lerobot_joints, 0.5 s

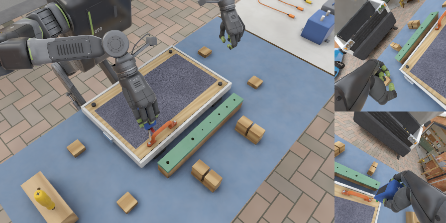R joints 129 43 -110 106 -102 74 -107, 539 -192 251, 1 0 -100, 99 -17 1, 36, tips 16 22 124, 22 72 125, 4 73 126, -12 66 121, -27 88 110. L joints 79 71 -58 115 77 -72 23, 482 298 183, 0 0 -100, -94 34 0, 10, tips 17 -29 106, 18 -64 107, 7 -44 74, -10 -40 66, -22 -39 60. Torso joints 225. Base. Camera 925 -498 904, -42 43 -80, 71 70 0
{"right_j1.pos": 129.5, "right_j2.pos": 43.5, "right_j3.pos": -110.3, "right_j4.pos": 106.2, "right_j5.pos": -102.0, "right_j6.pos": 74.4, "right_j7.pos": -106.5, "right_grip.pos": 37, "right_thumb_x.pos": 15.7, "right_thumb_y.pos": 21.5, "right_thumb_z.pos": 124.1, "right_index_x.pos": 21.7, "right_index_y.pos": 72.1, "right_index_z.pos": 125.5, "right_middle_x.pos": 4.3, "right_middle_y.pos": 72.6, "right_middle_z.pos": 125.7, "right_ring_x.pos": -12.3, "right_ring_y.pos": 65.5, "right_ring_z.pos": 121.4, "right_little_x.pos": -27.2, "right_little_y.pos": 87.8, "right_little_z.pos": 109.6, "left_j1.pos": 78.8, "left_j2.pos": 71.3, "left_j3.pos": -58.3, "left_j4.pos": 115.1, "left_j5.pos": 77.2, "left_j6.pos": -71.8, "left_j7.pos": 23.1, "left_grip.pos": 10, "left_thumb_x.pos": 17.5, "left_thumb_y.pos": -29.2, "left_thumb_z.pos": 106.3, "left_index_x.pos": 17.9, "left_index_y.pos": -64.4, "left_index_z.pos": 107.5, "left_middle_x.pos": 6.6, "left_middle_y.pos": -43.5, "left_middle_z.pos": 73.6, "left_ring_x.pos": -10.0, "left_ring_y.pos": -40.5, "left_ring_z.pos": 65.7, "left_little_x.pos": -21.5, "left_little_y.pos": -39.2, "left_little_z.pos": 59.6, "t1.pos": 225.1, "forward.pos": 0.0, "left.pos": 0.0, "turn_left.pos": 0.0}

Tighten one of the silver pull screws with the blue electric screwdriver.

{"right_j1.pos": 129.1, "right_j2.pos": 43.7, "right_j3.pos": -110.6, "right_j4.pos": 106.4, "right_j5.pos": -102.3, "right_j6.pos": 74.4, "right_j7.pos": -106.7, "right_grip.pos": 22, "right_thumb_x.pos": 18.4, "right_thumb_y.pos": 55.3, "right_thumb_z.pos": 112.2, "right_index_x.pos": 20.6, "right_index_y.pos": 50.6, "right_index_z.pos": 118.7, "right_middle_x.pos": 4.6, "right_middle_y.pos": 58.8, "right_middle_z.pos": 121.4, "right_ring_x.pos": -12.3, "right_ring_y.pos": 65.9, "right_ring_z.pos": 121.3, "right_little_x.pos": -27.2, "right_little_y.pos": 88.7, "right_little_z.pos": 109.7, "left_j1.pos": 78.8, "left_j2.pos": 71.4, "left_j3.pos": -58.3, "left_j4.pos": 115.2, "left_j5.pos": 77.2, "left_j6.pos": -71.8, "left_j7.pos": 23.1, "left_grip.pos": 10, "left_thumb_x.pos": 17.4, "left_thumb_y.pos": -29.1, "left_thumb_z.pos": 106.8, "left_index_x.pos": 17.9, "left_index_y.pos": -64.2, "left_index_z.pos": 107.5, "left_middle_x.pos": 6.6, "left_middle_y.pos": -43.5, "left_middle_z.pos": 73.0, "left_ring_x.pos": -10.0, "left_ring_y.pos": -40.4, "left_ring_z.pos": 65.3, "left_little_x.pos": -21.2, "left_little_y.pos": -39.4, "left_little_z.pos": 59.4, "t1.pos": 225.2, "forward.pos": 0.0, "left.pos": 0.1, "turn_left.pos": 0.0}
